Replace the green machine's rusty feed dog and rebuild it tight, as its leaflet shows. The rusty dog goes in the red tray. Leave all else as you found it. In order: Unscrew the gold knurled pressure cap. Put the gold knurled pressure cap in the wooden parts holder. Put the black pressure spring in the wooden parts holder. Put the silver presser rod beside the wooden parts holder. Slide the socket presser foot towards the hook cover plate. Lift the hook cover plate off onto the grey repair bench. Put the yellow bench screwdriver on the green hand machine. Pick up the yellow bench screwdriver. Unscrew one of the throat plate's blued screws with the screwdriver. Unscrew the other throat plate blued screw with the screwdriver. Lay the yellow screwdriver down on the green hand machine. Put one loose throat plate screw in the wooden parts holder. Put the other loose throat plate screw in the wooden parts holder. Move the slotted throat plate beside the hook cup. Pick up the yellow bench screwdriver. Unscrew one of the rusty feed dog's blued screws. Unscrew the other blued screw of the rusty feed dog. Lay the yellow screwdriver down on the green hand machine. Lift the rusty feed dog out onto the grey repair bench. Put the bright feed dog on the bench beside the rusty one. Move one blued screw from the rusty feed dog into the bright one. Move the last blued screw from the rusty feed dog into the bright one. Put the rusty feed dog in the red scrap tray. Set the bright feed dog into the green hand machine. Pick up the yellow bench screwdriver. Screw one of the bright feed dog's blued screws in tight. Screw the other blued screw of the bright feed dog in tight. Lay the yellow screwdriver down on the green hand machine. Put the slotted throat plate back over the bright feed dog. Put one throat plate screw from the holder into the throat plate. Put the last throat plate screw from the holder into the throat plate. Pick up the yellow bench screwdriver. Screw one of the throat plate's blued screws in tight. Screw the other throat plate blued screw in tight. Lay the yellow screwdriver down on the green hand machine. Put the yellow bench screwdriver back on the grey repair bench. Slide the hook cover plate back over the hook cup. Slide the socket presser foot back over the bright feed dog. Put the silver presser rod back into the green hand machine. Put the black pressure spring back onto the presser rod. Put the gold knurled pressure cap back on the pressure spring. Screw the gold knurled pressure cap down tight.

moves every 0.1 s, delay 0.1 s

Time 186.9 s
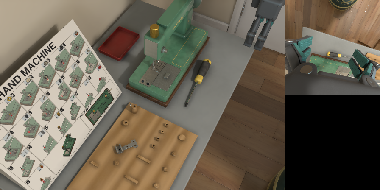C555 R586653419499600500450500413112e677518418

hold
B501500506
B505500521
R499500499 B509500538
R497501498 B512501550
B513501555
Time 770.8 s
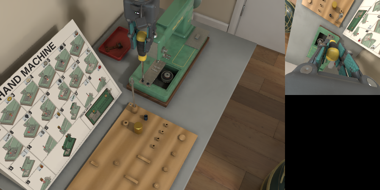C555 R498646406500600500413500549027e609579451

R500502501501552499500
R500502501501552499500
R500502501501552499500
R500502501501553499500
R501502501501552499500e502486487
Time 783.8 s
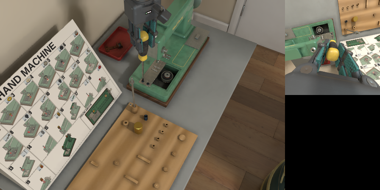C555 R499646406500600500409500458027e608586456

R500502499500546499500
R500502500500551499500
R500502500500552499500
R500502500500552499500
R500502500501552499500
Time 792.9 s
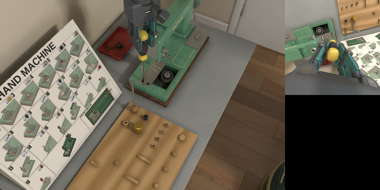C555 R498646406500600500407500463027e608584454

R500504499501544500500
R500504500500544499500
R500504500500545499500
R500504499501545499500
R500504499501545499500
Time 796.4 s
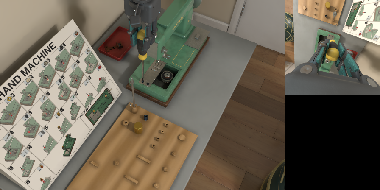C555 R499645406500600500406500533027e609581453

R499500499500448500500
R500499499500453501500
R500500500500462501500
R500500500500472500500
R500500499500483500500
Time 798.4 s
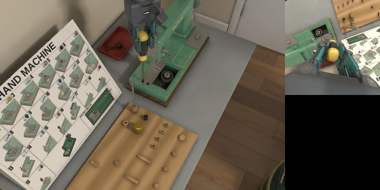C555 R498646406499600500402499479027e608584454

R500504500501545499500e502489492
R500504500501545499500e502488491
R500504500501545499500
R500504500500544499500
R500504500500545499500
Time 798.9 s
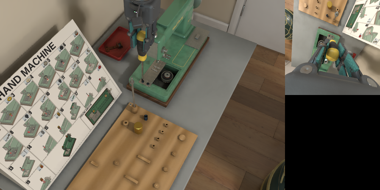C555 R498646406500600500420500560027e610578450

R500504500501545499500
R500504500501545499500
R500504500501545499500
R501504501500545499500e501488488
R501504501500545499500e502487488
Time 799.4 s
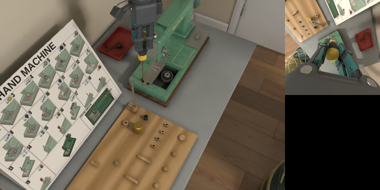C555 R498646406500600499493501600027e611572446

R501504500501545499500
R501504500501545498500
R501504500501545498500
R501504501501545498500
R502504501501541498500
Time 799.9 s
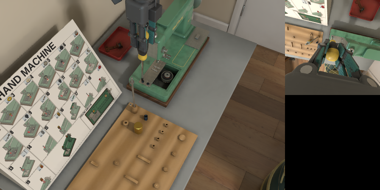C555 R499646406499600499571502571027e612566441

R502504500502526498500
R501504500502509498500
hold
hold
R501501501501496499500
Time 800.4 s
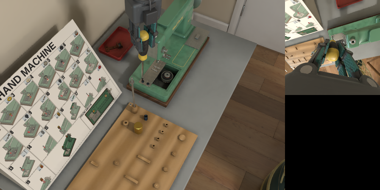C555 R499646406499600499589501545027e613564439

R501499500501489499500
R500497498501472499500
R500496497500454500500e497509508
R500498498500447500500e498510511
R500499499500446500500
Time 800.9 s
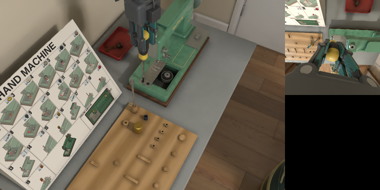C555 R499645406500600500554500584027e611568442

R499500500499447501500
R499500501499448501500
R500500501500448500500
R500499500500448500500e498510507
R500500499500449500500
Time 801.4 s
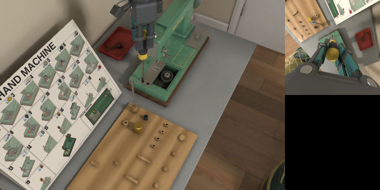C555 R499645406500600500457500590027e610576449

R500499500500449501500
R500500500500448501500
R500500500500448500500
R499500499500448500500
R500500499500449500500
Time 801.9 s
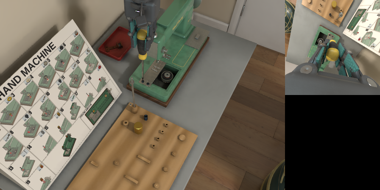C555 R498645406500600500401500513027e609582453

R500500500500453500500
R500499500500461500500e499505502
R500500500500473500500
R500499499500483501500
R500500500500491501500
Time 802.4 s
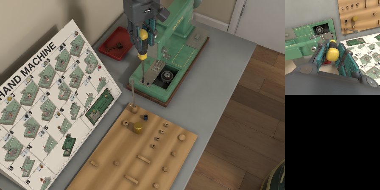C555 R498645406500600500417500444027e608586455

hold
hold
hold
R501500499500508500500
R501502499500514500500
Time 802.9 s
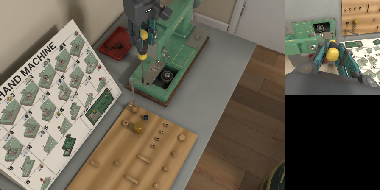C555 R498645406499600500417500444027e608586455

R501502499500510500500
R500502499500505499500
R500502500500510499500
R501503500500520500500
R501503500500531500500
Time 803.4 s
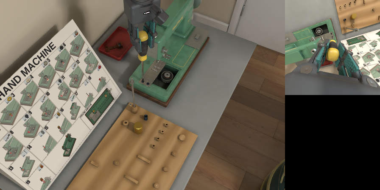C555 R498646406499600500406499466027e608585455

R500504500500539499500
R500504500500542499500
R500504500500544499500
R500504500500544499500e501490492
R500504499500543499500e501488490
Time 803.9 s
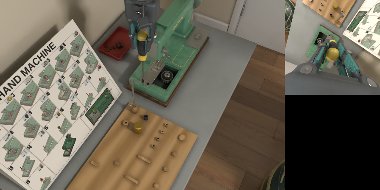C555 R498646406499600499410500544027e609580452

R500504499501543499500e501490490
R500504499501543499500
R500504500500543499500
R500504500500544499500
R500504500500544499500
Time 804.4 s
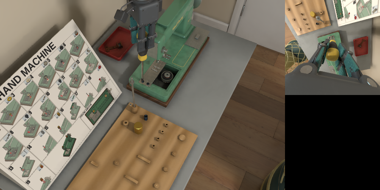C555 R498646406499600499471500596027e610575448

R500504500501544499500
R500504500501544499500
R501504501501543499500e501489488
R501504501500543499500e501488487
R501504501501543498500
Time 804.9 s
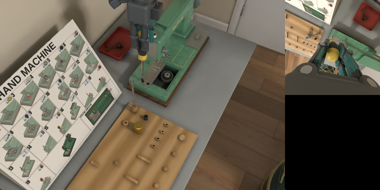C555 R499646406499600499552502586027e612569443

R501504500501544498500
R501504500501540498500
R502504500501525498500
hold
R501504501
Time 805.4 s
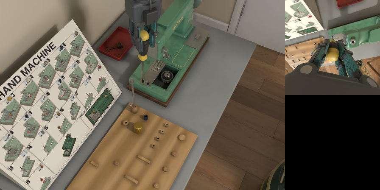C555 R499646406499600498589502545027e613565439

R501504501501500498500
hold
R501501500502496498500
R501499500502489498500
R500497498501471499500
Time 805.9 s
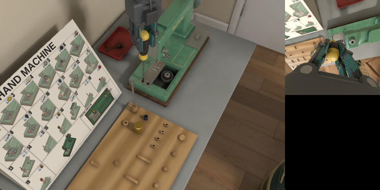C555 R499646407500600500585500552027e612565439

R500496497500454501500
R500497499499447501500e498509512
R500499499499447500500
R499500500500447500500
R499500501500448501500
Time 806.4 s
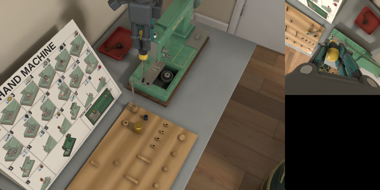C555 R499645406500600500506500600027e611571445

R500500500500449501500
R500499500500449500500
R500500500500449500500
R500500500500449500500e498510507
R500500500500448500500
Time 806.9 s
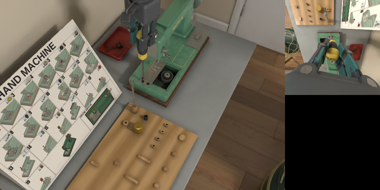C555 R499645406500600500419500559027e609578451

R500500500500448500500
R499500500500449500500
R500500500500449500500
R500499499500453501500
R500500499500461501500
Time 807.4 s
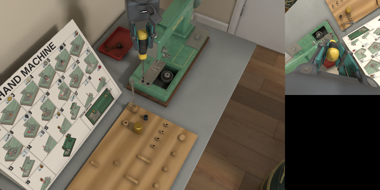C555 R498645406500600500406500467027e608585455

R500500500500472500500e499503501
R500500500500484500500
R500499499500491500500
hold
hold
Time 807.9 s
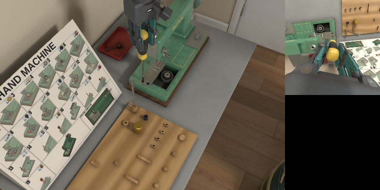C555 R498645406500600500420500440027e608586455

R501501499500508500500
R501502499500514500500
R500502499500509500500
R500502499500505500500
R500502500500510500500
